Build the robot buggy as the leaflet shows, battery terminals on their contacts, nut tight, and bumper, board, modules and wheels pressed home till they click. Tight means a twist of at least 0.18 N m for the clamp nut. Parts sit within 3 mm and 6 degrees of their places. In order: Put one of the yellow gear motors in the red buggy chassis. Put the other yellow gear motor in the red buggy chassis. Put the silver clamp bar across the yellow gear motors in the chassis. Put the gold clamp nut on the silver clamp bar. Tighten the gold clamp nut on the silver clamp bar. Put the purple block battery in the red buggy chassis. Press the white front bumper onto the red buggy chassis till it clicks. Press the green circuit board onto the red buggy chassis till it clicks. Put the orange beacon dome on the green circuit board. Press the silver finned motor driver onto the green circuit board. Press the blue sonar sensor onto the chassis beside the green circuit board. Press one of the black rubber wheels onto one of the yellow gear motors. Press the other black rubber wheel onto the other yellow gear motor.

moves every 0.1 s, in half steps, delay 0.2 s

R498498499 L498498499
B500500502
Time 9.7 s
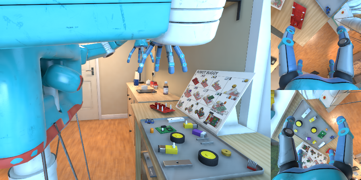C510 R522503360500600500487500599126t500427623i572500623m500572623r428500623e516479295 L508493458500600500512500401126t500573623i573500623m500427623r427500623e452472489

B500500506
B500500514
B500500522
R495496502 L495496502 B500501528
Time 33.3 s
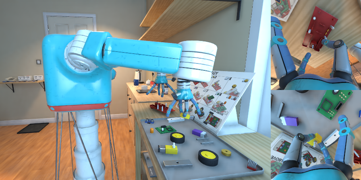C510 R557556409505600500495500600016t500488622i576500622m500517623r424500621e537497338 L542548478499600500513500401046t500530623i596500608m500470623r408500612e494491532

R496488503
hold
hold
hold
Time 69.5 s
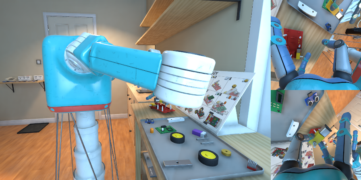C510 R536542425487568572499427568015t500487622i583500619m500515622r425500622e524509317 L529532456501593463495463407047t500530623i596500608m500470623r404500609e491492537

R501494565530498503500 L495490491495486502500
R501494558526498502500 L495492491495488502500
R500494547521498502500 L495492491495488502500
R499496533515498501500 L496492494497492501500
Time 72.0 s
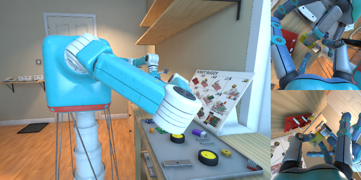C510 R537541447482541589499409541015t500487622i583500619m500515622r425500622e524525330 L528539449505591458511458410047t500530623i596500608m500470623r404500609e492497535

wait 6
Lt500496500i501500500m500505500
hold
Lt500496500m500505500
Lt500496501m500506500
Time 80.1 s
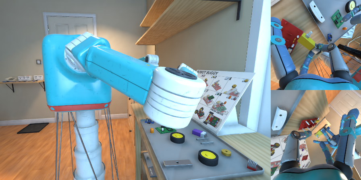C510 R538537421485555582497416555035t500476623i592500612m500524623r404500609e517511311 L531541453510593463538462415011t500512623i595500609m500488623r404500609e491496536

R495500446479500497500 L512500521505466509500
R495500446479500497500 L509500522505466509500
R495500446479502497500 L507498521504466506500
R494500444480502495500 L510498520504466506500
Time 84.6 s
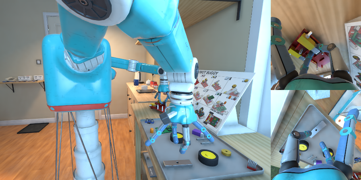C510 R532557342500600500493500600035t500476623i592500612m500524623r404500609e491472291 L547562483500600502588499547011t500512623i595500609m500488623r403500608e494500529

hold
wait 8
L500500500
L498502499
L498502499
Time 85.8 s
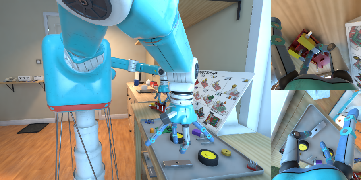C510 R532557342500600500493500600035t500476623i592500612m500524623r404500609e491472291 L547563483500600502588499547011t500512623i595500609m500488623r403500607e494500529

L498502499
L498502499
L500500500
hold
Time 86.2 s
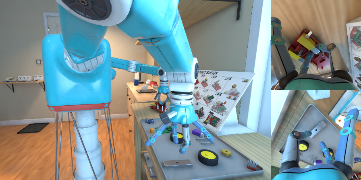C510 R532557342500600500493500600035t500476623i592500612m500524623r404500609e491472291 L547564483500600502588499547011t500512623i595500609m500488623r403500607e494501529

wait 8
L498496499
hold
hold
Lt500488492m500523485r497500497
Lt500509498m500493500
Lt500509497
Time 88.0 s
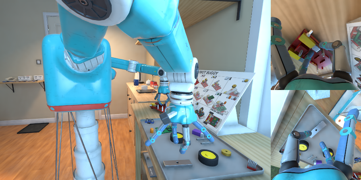C510 R532557342500600500493500600035t500476623i592500612m500524623r404500609e491472291 L547564483500600502588499547028t500523620i595500609m500482622r400500605e494501529

Lm500497501
hold
Lt500499501
hold
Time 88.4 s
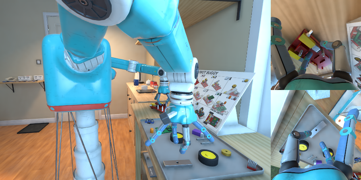C510 R532557342500600500493500600035t500476623i592500612m500524623r404500609e491472291 L547564483500600502588499547033t500523623i595500609m500477623r400500605e494501529

hold
L500488500
L500480500
L500470500
L498464499
L498456499
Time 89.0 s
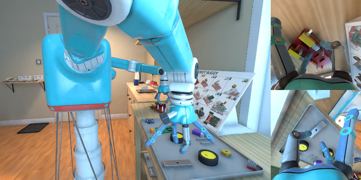C510 R532557342500600500493500600035t500476623i592500612m500524623r404500609e491472291 L548562483500600502588499547033t500523623i595500609m500477623r400500605e494499529

L496454503
L496468518500498500500
L494484535
L494492544498498499500
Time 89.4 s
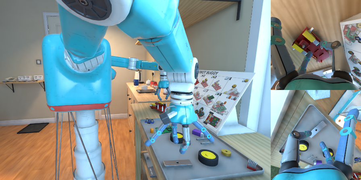C510 R532557342500600500493500600035t500476623i592500612m500524623r404500609e491472291 L547553483500600502588499547033t500523623i595500609m500477623r400500605e494495531

L496494545
L496494545500498500500
L496492545500496500500
L496490545
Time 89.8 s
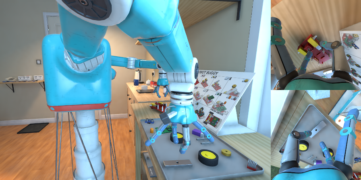C510 R532557342500600500493500600035t500476623i592500612m500524623r404500609e491472291 L547552493501600502587499548033t500523623i595500609m500477623r400500605e490494538

L496490545499498502500
L496492545497498501500
L496494545
L495492547500498500500
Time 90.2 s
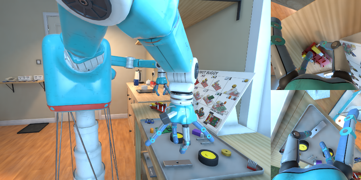C510 R532557342500600500493500600035t500476623i592500612m500524623r404500609e491472291 L546551503500600501586500550033t500523623i595500609m500477623r400500605e486493544

L496492545500496500500
L497492543
L497492543500498500500
L497492538
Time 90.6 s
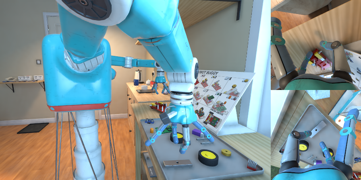C510 R532557342500600500493500600035t500476623i592500612m500524623r404500609e491472291 L546550513500600500585500552033t500523623i595500609m500477623r400500605e483493548

L496492531500498500500
L496494522
L497496516
hold
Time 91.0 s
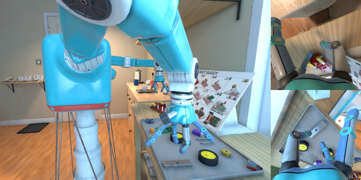C510 R532557342500600500493500600035t500476623i592500612m500524623r404500609e491472291 L546549521500600500585500553033t500523623i595500609m500477623r400500605e480492551

L499496502
hold
hold
hold
hold
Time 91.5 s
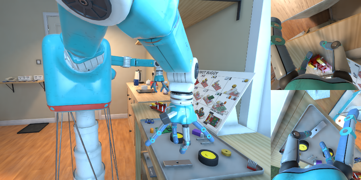C510 R532557342500600500493500600035t500476623i592500612m500524623r404500609e491472291 L545549522500600500585500553033t500523623i595500609m500477623r400500605e480492552

hold
Rt500497501m500503501
Rt500486504m500514504
Rt500471504m500531504
Rt500462501m500542500
Rt500466497m500537497
hold
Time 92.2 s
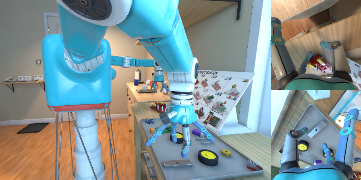C510 R532557342500600500493500600086t500450628i592500612m500549628r404500609e491472291 L545549522500600500585500553033t500523623i595500609m500477623r400500605e480492552

Rt500488497
hold
Rm500501499
Rt500503499m500497499
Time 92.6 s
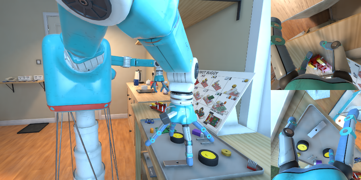C510 R532557342500600500493500600126t500428624i592500612m500572624r404500609e491472291 L545549522500600500585500553033t500523623i595500609m500477623r400500605e480492552

R497500501500504500500t500512500m500489500
R497504501500510500500m500489500
R498508499500516500500t500511500m500489500
R500512500500520500500t500507499m500490499
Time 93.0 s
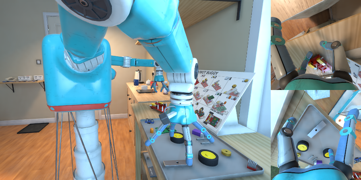C510 R532557342500600500496500600114t500436624i592500612m500564624r404500609e492473291 L545549522500600500585500553033t500523623i595500609m500477623r400500605e480492552

R498516499500524500500t500506499m500490499
R498516499500526500500t500505500m500490500
R497514501500524500500t500506500m500488500
R498512499500520500500t500507500m500488497
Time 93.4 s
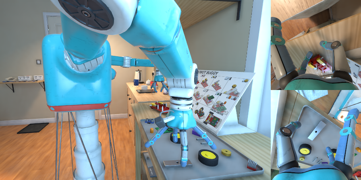C510 R532561342499600500514500599094t500445623i592500612m500552623r404500609e492476291 L545549522500600500585500553033t500523623i595500609m500477623r400500605e480492552

R498508499500514500500t500508500m500488495
R499504502500510500500t500508500m500488490
Rt500508499m500488490
Rt500507497m500489493
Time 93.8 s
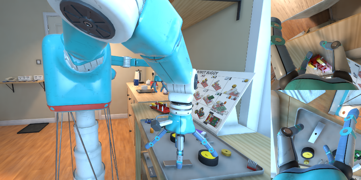C510 R532564343499600500526500597071t500453623i592500612m500537619r404500609e493478291 L545549522500600500585500553033t500523623i595500609m500477623r400500605e480492552

Rt500509493m500490496
Rt500511491m500497499
Rt500512491m500496499
Rt500510494m500498500
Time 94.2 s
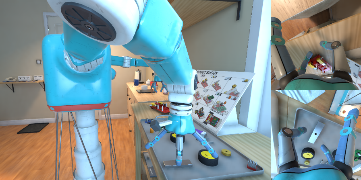C510 R532564343499600500526500597048t500464617i592500612m500526611r404500609e493478291 L545549522500600500585500553033t500523623i595500609m500477623r400500605e480492552

Rt500507497
Rt500500502m500497499
Rt500501500i502500498m500489494r502500502
Rt500499499i504500496m500499500r499500500
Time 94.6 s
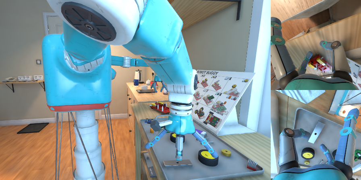C510 R532564343499600500526500597037t500474612i592500612m500524611r404500609e493478291 L545549522500600500585500553033t500523623i595500609m500477623r400500605e480492552

Rt500503498i503500497m500502501
hold
hold
R498500499
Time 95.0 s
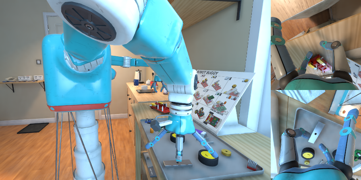C510 R532564343499600500526500597034t500475611i592500613m500522611r403500608e493478291 L545549522500600500585500553033t500523623i595500609m500477623r400500605e480492552

R500502500
R499506502500498500500
R497510501
R497512501500496500500
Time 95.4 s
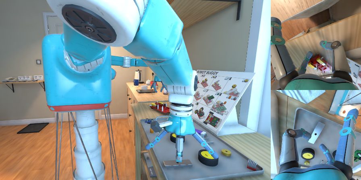C510 R532565343499600500525500597035t500476611i591500613m500524611r403500608e494479291 L545549522500600500585500553033t500523623i595500609m500477623r400500605e480492552

R498512499
R498512499500496500500e505504503
R500512500
R500512500501496498500
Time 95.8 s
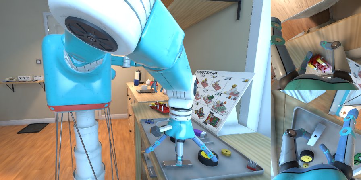C510 R532569343499600500523500597035t500476611i591500613m500524611r403500608e494481291 L545549522500600500585500553033t500523623i595500609m500477623r400500605e480492552

R498512499
R498510499500498500500
R499508502500498500500
R499506502500498500500
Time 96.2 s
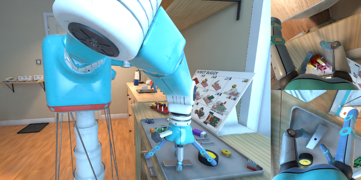C510 R532572343499600500521500598035t500476611i591500613m500524611r403500608e495484291 L545549522500600500585500553033t500523623i595500609m500477623r400500605e480492552

R498502499500498500500
hold
R498498499
hold
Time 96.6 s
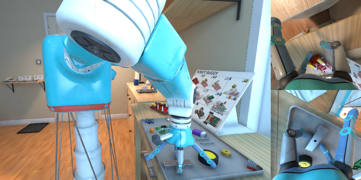C510 R532573343499600500519500598035t500476611i591500613m500524611r403500608e495485291 L545549522500600500585500553033t500523623i595500609m500477623r400500605e480492552

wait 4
R497498501
R497500501
R498500499
hold
R498498499
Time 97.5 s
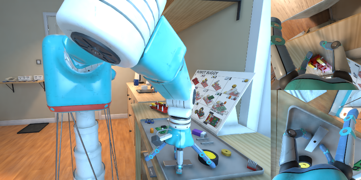C510 R532574343499600500519500598035t500476611i591500613m500524611r403500608e495485291 L545549522500600500585500553033t500523623i595500609m500477623r400500605e480492552

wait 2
Rt500504500i505500496m500496500
hold
Rt500504500m500496500
Rt500503500m500496500
Rt500503501m500496501
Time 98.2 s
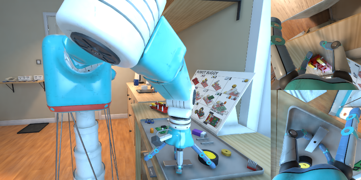C510 R532574343499600500519500598028t500480611i595500610m500520611r403500608e495485291 L545549522500600500585500553033t500523623i595500609m500477623r400500605e480492552

Rm500496501
Rt500503500m500496500
Rm500495500
Rt500501499m500498499r501500501
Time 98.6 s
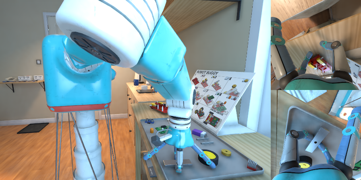C510 R532574343499600500519500598021t500482611i596500609m500517611r403500608e495485291 L545549522500600500585500553033t500523623i595500609m500477623r400500605e480492552

Rt500502498i498500502m500495497r504500503
Rt500503497i494500505m500494496r505500504
R500494500t500505497i493500506m500492495r505500504
R500486500t500506496i494500505m500491494r505500504
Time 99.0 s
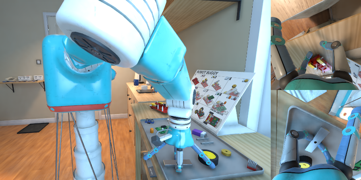C510 R532574343499600500519500598020t500483610i595500610m500515611r406500611e495485291 L545549522500600500585500553033t500523623i595500609m500477623r400500605e480492552

R500480500t500507496i495500504m500490494r505500504
R500478500i495500503r505500504
R500482500t500506497i496500503r506500504
Rr506500504
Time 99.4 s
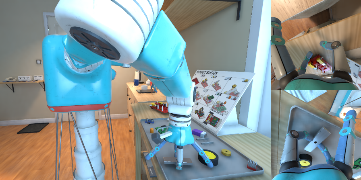C510 R532571343499600500519500598018t500483610i588500616m500515610r411500615e495483291 L545549522500600500585500553033t500523623i595500609m500477623r400500605e480492552

R498494499i496500502r506500504
R498496499i498500501r506500503
hold
R499494502i497500501
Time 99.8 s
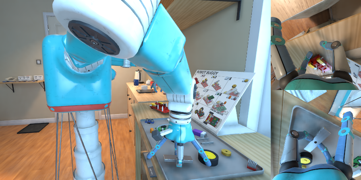C510 R532570343499600500519500598018t500483610i583500619m500515610r418500619e495482291 L545549522500600500585500553033t500523623i595500609m500477623r400500605e480492552

R499488506i496500502r504500502
R499480511
R500474513i496500502r504500502
R501468516
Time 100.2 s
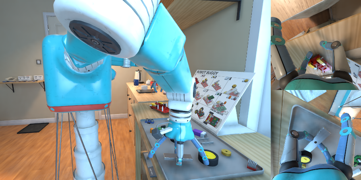C510 R532568344499600500519500598018t500483610i580500620m500515610r423500621e495482291 L545549522500600500585500553033t500523623i595500609m500477623r400500605e480492552

R501466521
R501466521i497500501
R500470518
R501476512
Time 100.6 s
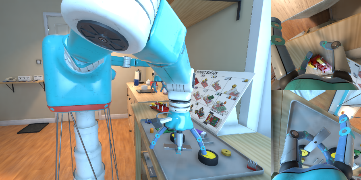C510 R532562348499600500519500598018t500483610i577500621m500515610r425500622e496481292 L545549522500600500585500553033t500523623i595500609m500477623r400500605e480492552

R500484509
R500490504
R499494502
hold
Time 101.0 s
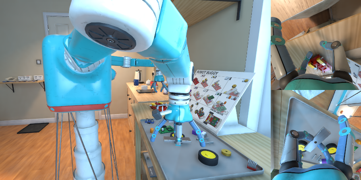C510 R533559351499600500519500598018t500483610i575500622m500515610r425500622e497481292 L545549522500600500585500553033t500523623i595500609m500477623r400500605e480492552

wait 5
R498494513500498500500
R498492530500496500500
R500488551500494500500
R499486566500492500500
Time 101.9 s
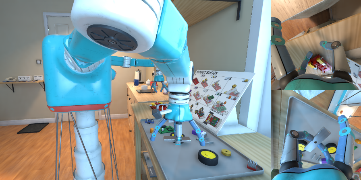C510 R533558353499600500518500598018t500483610i575500622m500515610r425500622e499484293 L545549522500600500585500553033t500523623i595500609m500477623r400500605e480492552

R499486575500492500500
R500486582501490498500
R502486583501490498500
R501484585500490500500
